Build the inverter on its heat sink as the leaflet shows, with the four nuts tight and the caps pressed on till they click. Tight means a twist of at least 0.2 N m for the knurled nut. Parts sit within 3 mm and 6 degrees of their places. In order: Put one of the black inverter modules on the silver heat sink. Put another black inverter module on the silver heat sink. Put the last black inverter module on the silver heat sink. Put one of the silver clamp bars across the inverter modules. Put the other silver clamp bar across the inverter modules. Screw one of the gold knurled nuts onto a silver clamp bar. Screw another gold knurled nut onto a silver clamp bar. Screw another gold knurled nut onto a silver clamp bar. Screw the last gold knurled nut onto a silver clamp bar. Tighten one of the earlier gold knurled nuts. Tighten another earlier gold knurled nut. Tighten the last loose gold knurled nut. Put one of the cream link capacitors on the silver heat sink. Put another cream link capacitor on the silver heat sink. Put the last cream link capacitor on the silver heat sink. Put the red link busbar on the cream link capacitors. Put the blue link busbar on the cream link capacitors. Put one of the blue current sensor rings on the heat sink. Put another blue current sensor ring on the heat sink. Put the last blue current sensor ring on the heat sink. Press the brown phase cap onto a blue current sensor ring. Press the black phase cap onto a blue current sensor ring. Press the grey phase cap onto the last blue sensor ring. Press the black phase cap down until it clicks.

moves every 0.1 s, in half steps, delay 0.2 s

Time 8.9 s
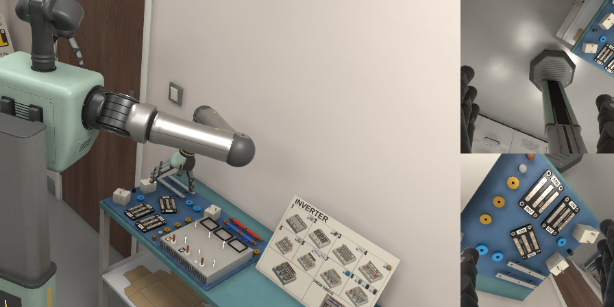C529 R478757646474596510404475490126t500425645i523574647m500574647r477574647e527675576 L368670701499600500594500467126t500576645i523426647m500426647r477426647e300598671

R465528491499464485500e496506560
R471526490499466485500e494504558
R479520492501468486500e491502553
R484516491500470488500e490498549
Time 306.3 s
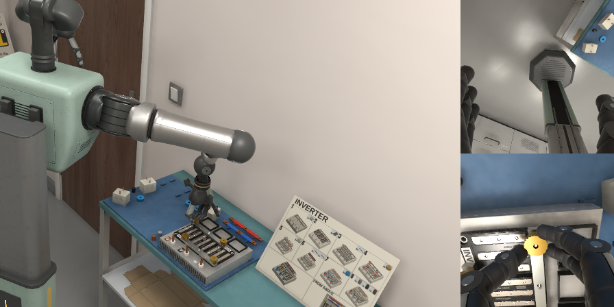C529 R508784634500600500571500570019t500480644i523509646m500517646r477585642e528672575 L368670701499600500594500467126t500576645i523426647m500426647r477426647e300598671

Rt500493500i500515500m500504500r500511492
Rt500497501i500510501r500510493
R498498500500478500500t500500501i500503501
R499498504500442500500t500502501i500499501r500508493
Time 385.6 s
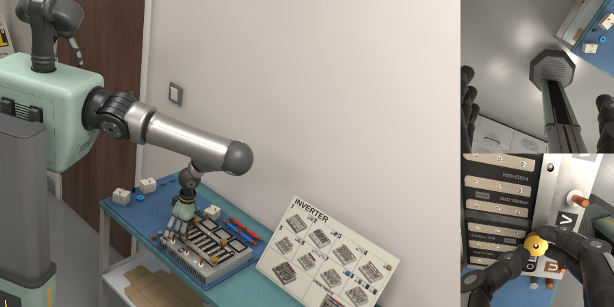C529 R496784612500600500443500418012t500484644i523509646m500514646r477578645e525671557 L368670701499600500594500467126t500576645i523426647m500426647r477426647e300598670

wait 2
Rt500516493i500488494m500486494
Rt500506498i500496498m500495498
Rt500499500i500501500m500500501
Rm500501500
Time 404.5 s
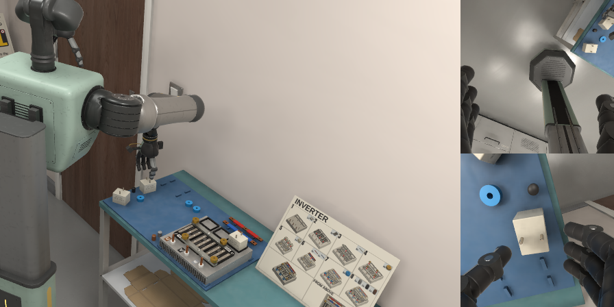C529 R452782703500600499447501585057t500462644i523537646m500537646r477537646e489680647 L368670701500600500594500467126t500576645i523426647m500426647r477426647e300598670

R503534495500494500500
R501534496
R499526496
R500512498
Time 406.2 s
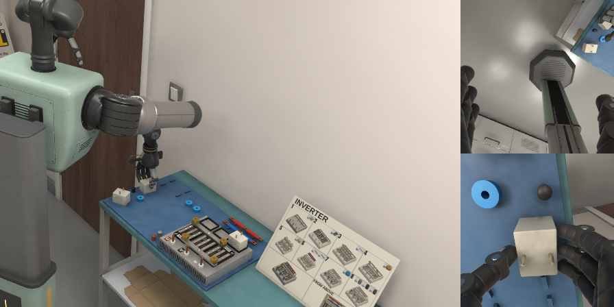C529 R453792702500600500442500581040t500470645i523528647m500528647r477528647e487686647 L368670701500600500594500467126t500576645i523426647m500426647r477426647e300598670

Rt500521494i500492498m500492498r500492498
Rt500527490i500489497m500489497r500489497
Rt500523491m500490497
Rt500522492i500488497m500488497r500488497
R500496498t500520493
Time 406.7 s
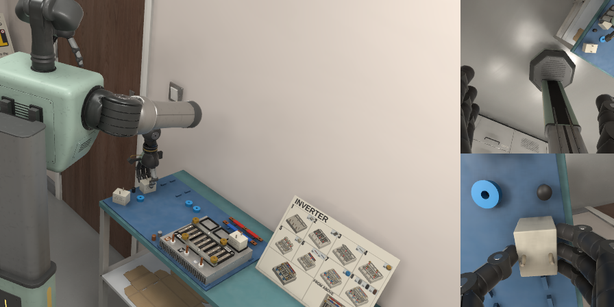C529 R453792702500600500442500581036t500473644i523527647m500527646r477527646e487686647 L368670701500600500594500467126t500576645i523426647m500426647r477426647e300598670

R500492498m500489497r500489497
R500482498t500519494i500489497
R498468498
R498460498
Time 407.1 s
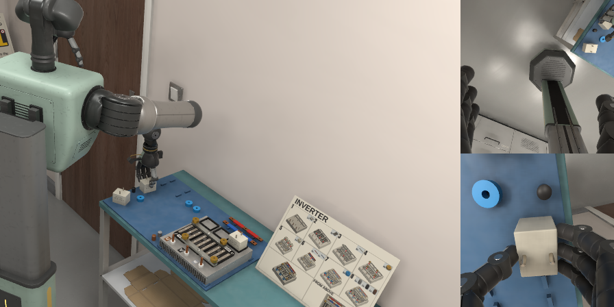C529 R453791702500600500442500581036t500473644i523527647m500527646r477527646e488685647 L368670701500600500594500467126t500576645i523426647m500426647r477426647e300598670

R500460498t500518494e508476502
R500472498e504482503
Rm500490498r500490498e500492502
Ri500490498
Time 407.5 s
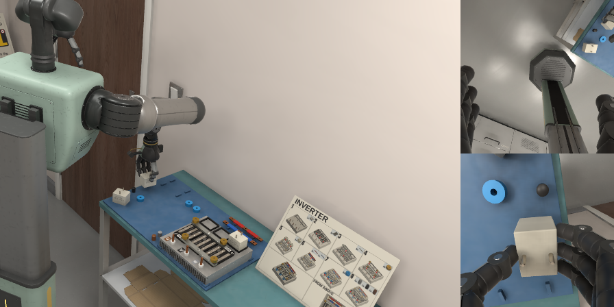C529 R453783702500600500442500581036t500473644i523527646m500527646r477527646e490680647 L368670701500600500594500467126t500576645i523426647m500426647r477426647e300598670

hold
hold
R509494487500506500500
R521492476500512500500
R539488461500518500500
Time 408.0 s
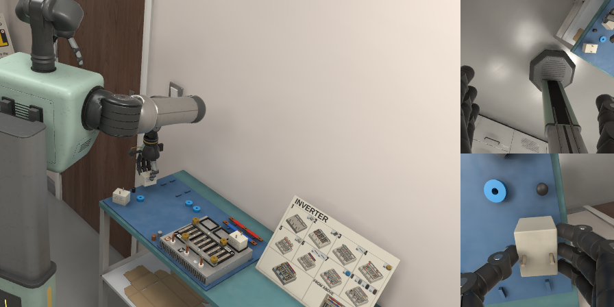C529 R453783702500600500442500582037t500473644i523527647m500527647r477527647e491680646 L368670701500600500594500467126t500576645i523426647m500426647r477426647e300598670

R554484448500526500500
R564480437500532500500
R569480430500536500500t500517495e567486432
R571478431500538500500e564484427
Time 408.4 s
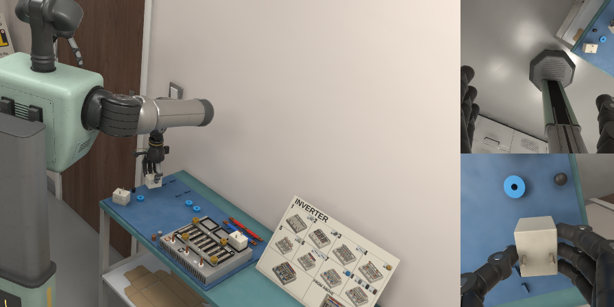C529 R463781693500600500457500590037t500473644i523527647m500527647r477527647e503679636 L368670701500600500594500467126t500576645i523426647m500426647r477426647e300598670

R569478432500536502500e556486428
R569478430500536500500e550486426
R572478429498536500500e547484420
R569480430498536500500e538486424
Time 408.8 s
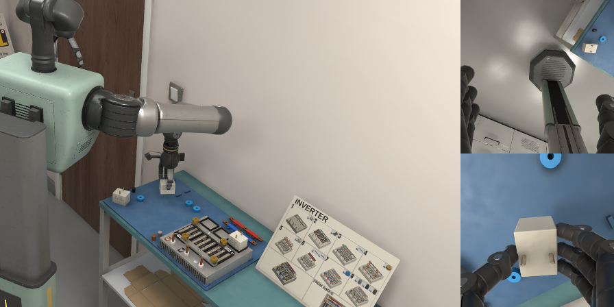C529 R479776678500600500484500599037t500473645i523527647m500527647r477527647e517676619 L368670701500600500594500467126t500576645i523426647m500426647r477426647e300598670

R569482430500538500500e535484417
R571484431500538500500t500516495m500491498
R571486431500536500500
R569488430500536500500
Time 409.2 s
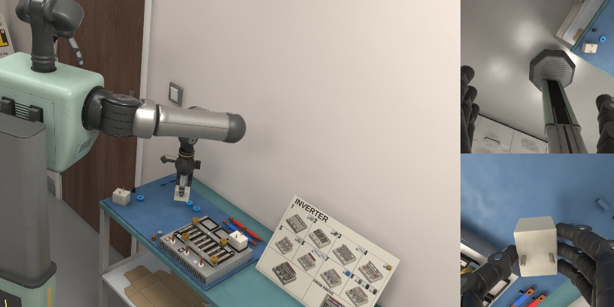C529 R494773663500600500512500599037t500472645i523527647m500527647r477527647e525672600 L368670701500600500594500467126t500576645i523426647m500426647r477426647e300598670

R570488428498538500500
R569488430498536500500
R569488430500536498500
R569488430500536498500
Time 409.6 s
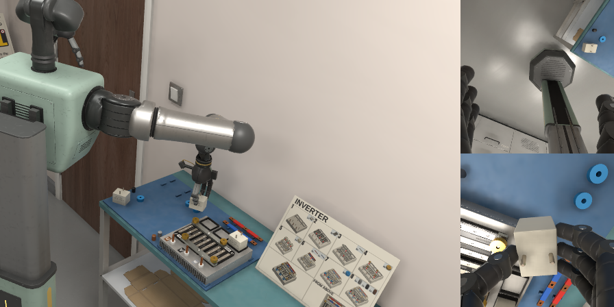C529 R511770648500600500540500592037t500472645i523527647m500527647r477527647e528669581 L368670701500600500594500467126t500576645i523426647m500426647r477426647e300598670

R569490430498536500500
R559496443500532500500
R548504453500526498500
R529516467500518498500
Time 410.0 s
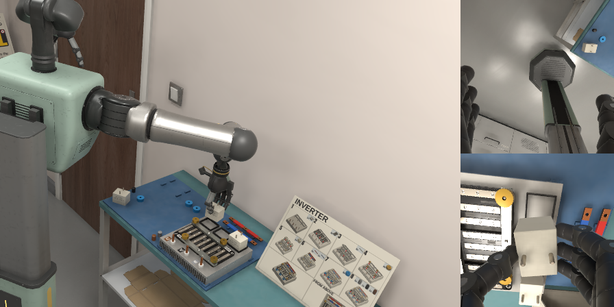C529 R526769633500600500563500577037t500472645i523527647m500527647r477527647e528666565 L368670701499600500594500467126t500576645i523426647m500426647r477426647e300598670

R514524480500510500500
R504530493
R500530498
R498522498
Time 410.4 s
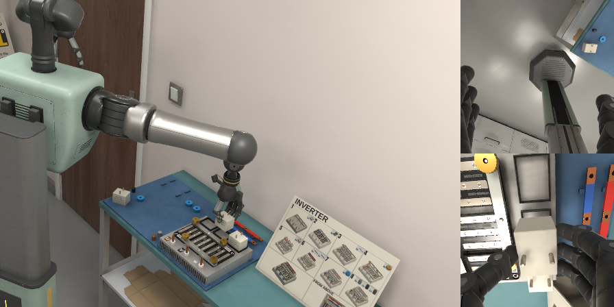C529 R533773627500600500572500570037t500472645i523527647m500527647r477527647e527666563 L368670701499600500594500467126t500576645i523426647m500426647r477426647e300598671

R496514497
hold
hold
hold
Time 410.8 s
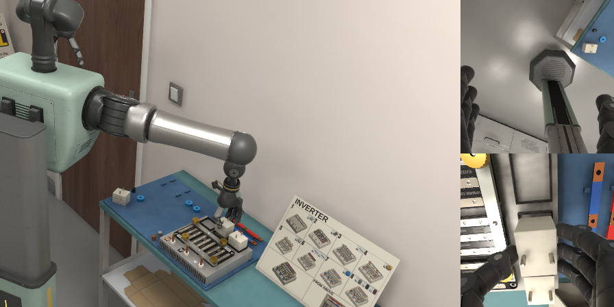C529 R533779627500600500572500570037t500472645i523527647m500527647r477527647e527668564 L368670701499600500594500467126t500576645i523426647m500426647r477426647e300598670

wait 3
R496496499
hold
R496496499
hold
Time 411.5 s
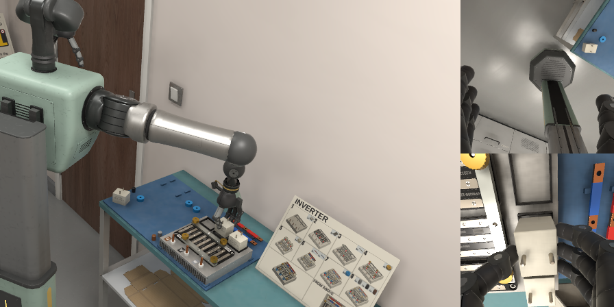C529 R533778627500600500572500570037t500472645i523527647m500527647r477527647e527667564 L368670701499600500594500467126t500576645i523426647m500426647r477426647e300598670

hold
R496498499
R496500499
R498504498
R498506498
R496508499
R496510499
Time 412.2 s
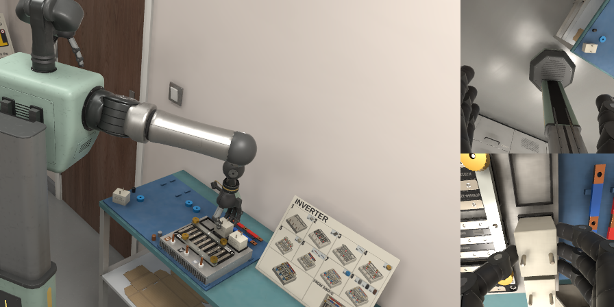C529 R533779627500600500572500570037t500472645i523527647m500527647r477527647e527668565 L368670701499600500594500467126t500576645i523426647m500426647r477426647e300598670

R498510498
R498510500
hold
hold
